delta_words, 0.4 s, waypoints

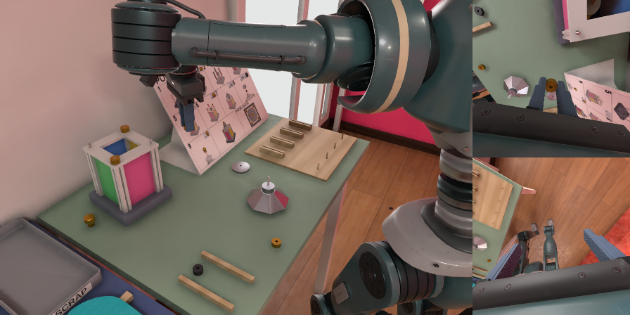R 580 231 910, 0 100 0, 99 0 15, 110. L -116 411 761, 1 100 0, -46 0 89, 20. Base. Camera 614, 0 55 83, 100 0 0

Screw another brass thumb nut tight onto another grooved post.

R right 0 L left 54 up 9 near 11 ccw 28 close 8 B500500500
